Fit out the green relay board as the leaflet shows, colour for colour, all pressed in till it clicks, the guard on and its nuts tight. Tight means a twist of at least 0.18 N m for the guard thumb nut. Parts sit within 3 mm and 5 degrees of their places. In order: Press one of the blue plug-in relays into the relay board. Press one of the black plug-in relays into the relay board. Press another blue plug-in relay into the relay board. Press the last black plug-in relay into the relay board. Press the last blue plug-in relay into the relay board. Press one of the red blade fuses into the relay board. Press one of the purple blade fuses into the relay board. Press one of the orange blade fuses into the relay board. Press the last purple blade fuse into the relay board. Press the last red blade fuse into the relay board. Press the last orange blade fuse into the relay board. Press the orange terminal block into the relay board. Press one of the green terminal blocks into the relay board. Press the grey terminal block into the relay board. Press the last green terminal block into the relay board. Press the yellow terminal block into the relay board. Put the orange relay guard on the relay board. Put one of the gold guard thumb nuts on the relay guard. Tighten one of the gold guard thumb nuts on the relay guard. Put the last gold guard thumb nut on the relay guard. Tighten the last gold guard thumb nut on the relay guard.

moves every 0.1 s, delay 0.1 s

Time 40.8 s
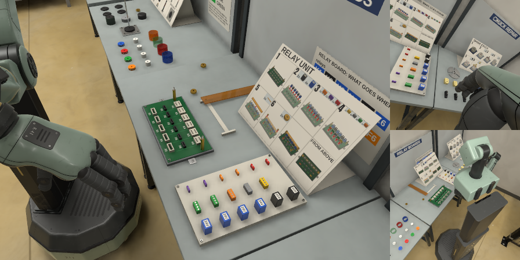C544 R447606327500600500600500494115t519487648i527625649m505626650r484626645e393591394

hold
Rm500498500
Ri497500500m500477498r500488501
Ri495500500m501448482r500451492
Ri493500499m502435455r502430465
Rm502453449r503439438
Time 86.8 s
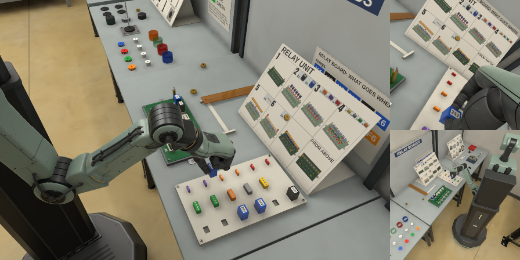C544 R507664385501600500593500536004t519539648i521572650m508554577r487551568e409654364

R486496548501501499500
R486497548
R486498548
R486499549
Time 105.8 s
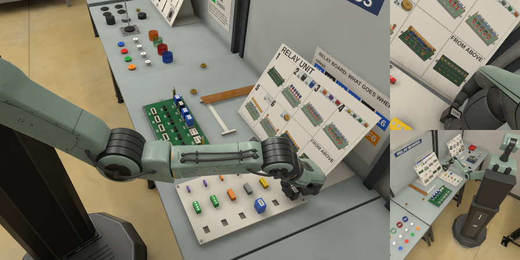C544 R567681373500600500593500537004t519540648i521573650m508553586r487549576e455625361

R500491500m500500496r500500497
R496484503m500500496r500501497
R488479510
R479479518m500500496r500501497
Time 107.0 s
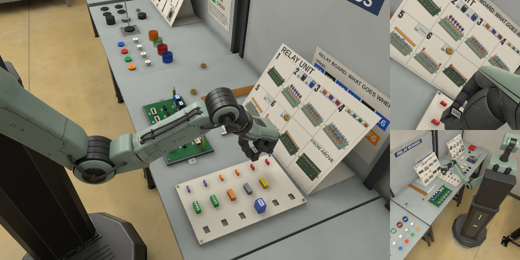C544 R538666400502600500594498535004t519541648i521574650m508554576r487551568e433643372

R460499536
R460500535
R461501535500500501500
R461503536500501501500
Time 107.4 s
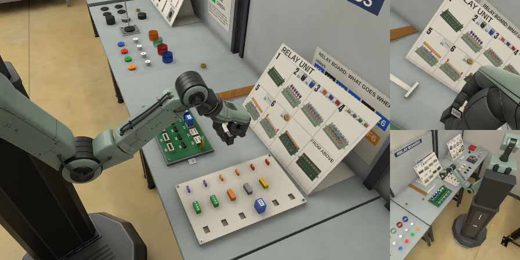C544 R521665416502600500594498534004t519541648i521574650m508554576r487552568e421649377

R461504536t505531487
R462507534500500500500
R464512532500500500500
R471516525
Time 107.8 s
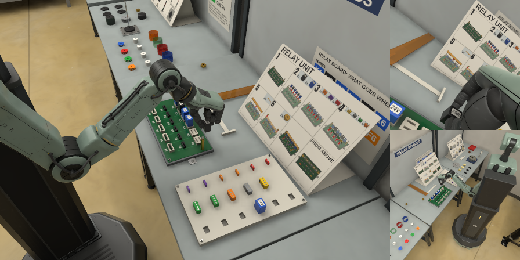C544 R506667430502600500594498533004t519541648i521574650m508554576r487552568e410652380

R483517515
R493515506
R498508502
hold
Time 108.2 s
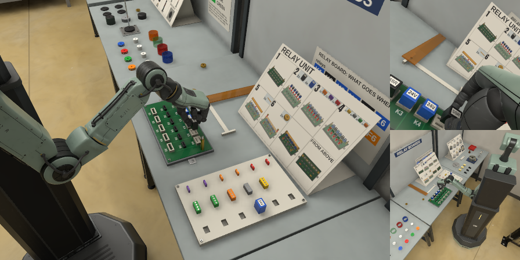C544 R495674439502600500594498533004t519540648i521574650m508554576r487552568e403654380

hold
hold
R499501500501501499500
R499503500501501498500
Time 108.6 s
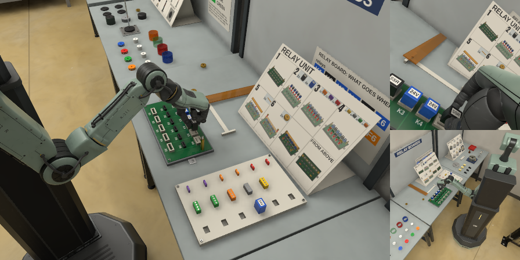C544 R495675440502600501594498533004t519540648i521574650m508554576r487552568e403654380

R499505500500500498500
R499507501
R499508500
R500508500
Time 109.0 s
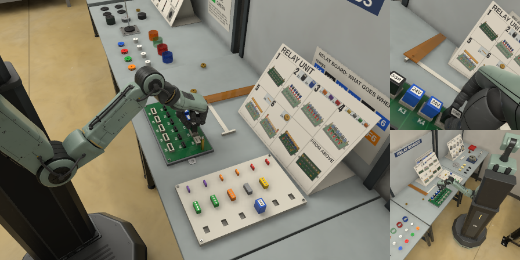C544 R495677440504600501595496532004t519540648i521574650m508554576r487552568e401655379

R500510499
R500512499
R500515499
R500516499
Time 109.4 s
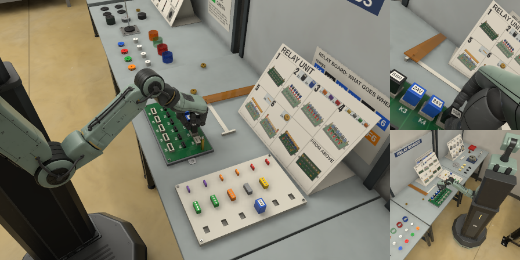C544 R495679440505600501594495532004t519540648i521573649m508554576r487552568e401655378

R500510499
R499502500
R500499500
R500497500
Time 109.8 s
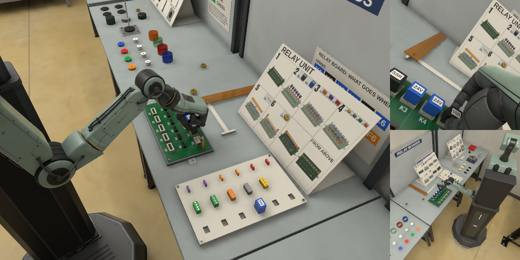C544 R495680440504600501595496532004t519540648i521573649m508554576r487552568e400655378

R499497499
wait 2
Rt503525491i504475491
Rt501509498i501491498
Rt500499500i500501500
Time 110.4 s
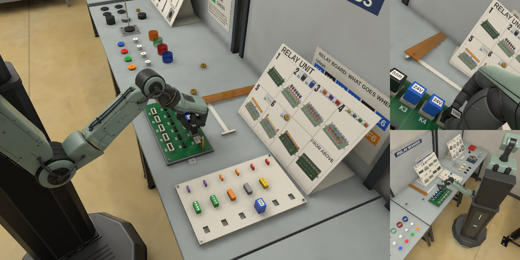C544 R495679440504600501594496532005t519540648i521574650m508554576r487552568e400655378

hold
R500498500t500499499i500500499
Ri500500499
Rt500498500i499502500
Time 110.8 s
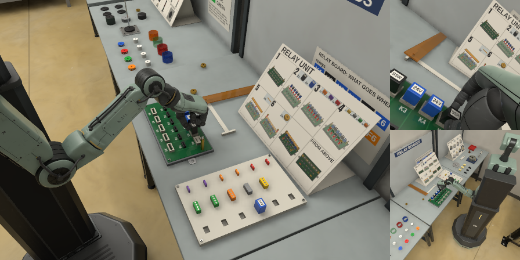C544 R495679440504600501595496532008t519538648i521576650m508554576r487552568e401655378

Rt500493500i499505500m500498503r500499503
Rt500493501i499506500m500499504r500497507
Rt501495501i500504500m500499509r500497508
R500499500i500501501m500501506r500498508
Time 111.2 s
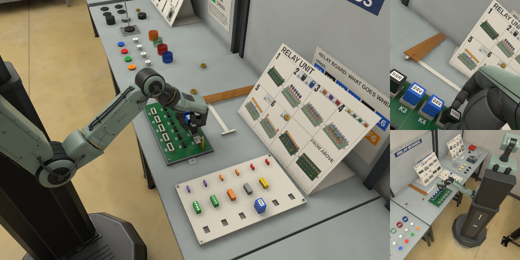C544 R495679440504600501595496532016t519531648i520581649m508553579r487549572e401655378

R500491500m500500504
R501483498i500499500m499500503r500500503
R505478491m499500503
R511478483r500500501
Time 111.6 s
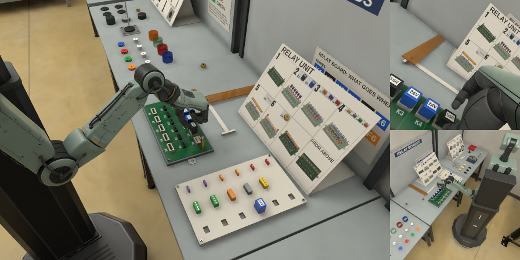C544 R495675440504600501595495532018t520530649i520582650m508553585r487548579e402654379

R519481471500499501500m500500503
R524486461
R527491457
R528494457500499501500m500500501
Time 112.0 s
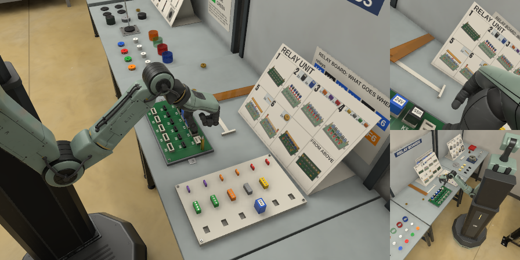C544 R504666425504600501594496533017t520530649i520581650m508553589r487548579e407653377

R528496457m500500501
R528498456499500501500
R527500456
R527500456499499500500
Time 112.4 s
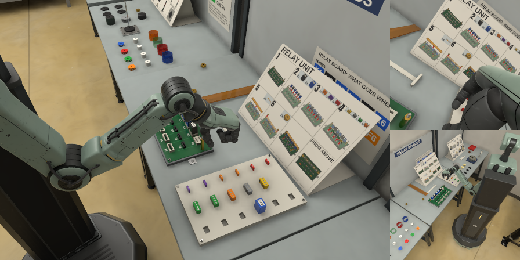C544 R514665408502600501594498534017t520530649i520581650m508552589r487548579e415651373

R527501456
R528503456
R527505457499499501500
R527506457
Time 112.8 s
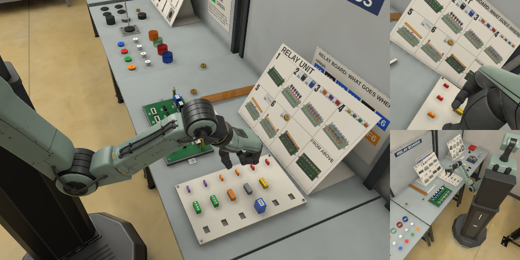C544 R528666385501600501593499536017t520530649i520581650m508552589r487548579e423648366

R527509457
R525513459500500500500
R520518468
R514522478
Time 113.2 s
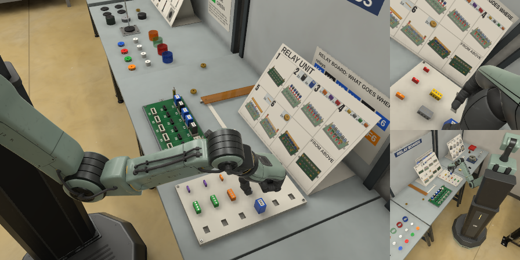C544 R539671367499600501593500537017t520531649i520581650m508552589r487548579e432644359

R507524490499500499500
R501523498
R499514501
R499504501
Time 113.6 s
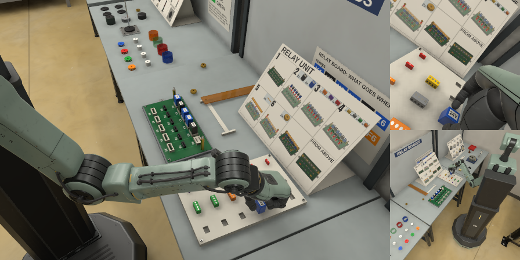C544 R542681363499600500593501537017t520530649i520581650m508552589r487548579e433643357

hold
hold
R500500500t500502500i500499500
Rt500505500i500496500
hold
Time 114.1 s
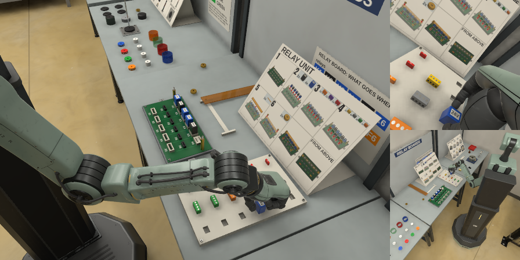C544 R542681363500600500593500537016t520531649i520581650m508552589r487548579e433643357

Rt500505500i500496500
Rt499504500i500496500
Rt499504500i500496500
Rt500504500i501495500
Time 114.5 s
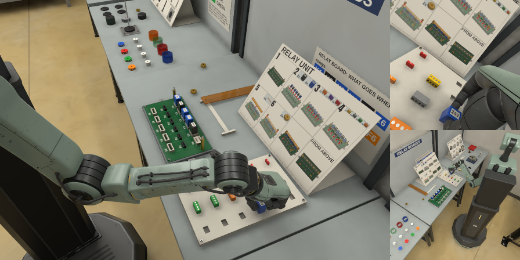C544 R542681363500600500593500537008t519537649i521576650m508552589r487548579e433643357

Rt500501500i500499500
Rt501513496i502488496m500500498r500500499
Rt503526490i504476490m500500496r500500496
Rt504534485i506467485
R499494500t504533486m500500496r500500496
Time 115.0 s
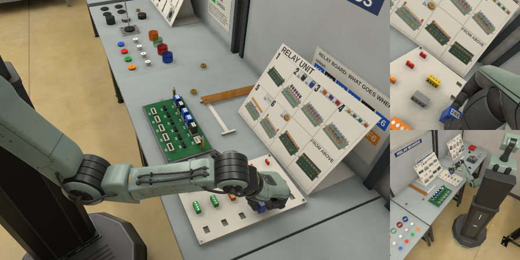C544 R542681363500600500593500537005t519539649i521574650m508553589r487548579e433643357

R498488501m500500496r500500497
R495481509m500500496r500500497
R489477518m500500496r500501497
R481477529m500500496r500501497
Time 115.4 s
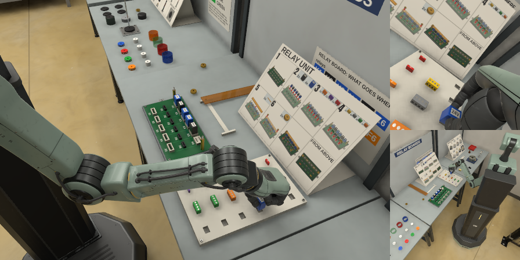C544 R541676364500600500593500537003t519541648i522574650m508553583r487548573e432644358

R475478537500501500500
R473480542t506532486m500500497r500501497
R472483543501501500500
R472485543m500501497r500501498
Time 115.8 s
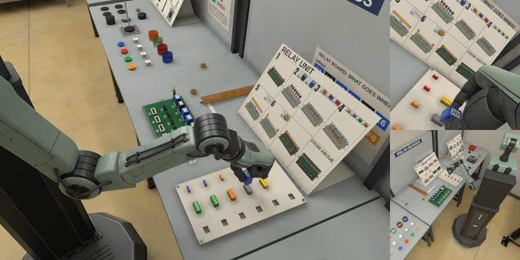C544 R531666380501600500593499536003t519541648i522574650m508553578r487549570e427647364

R471486544
R471487544500501500500t506532487r500502499
R472488544
R471491545
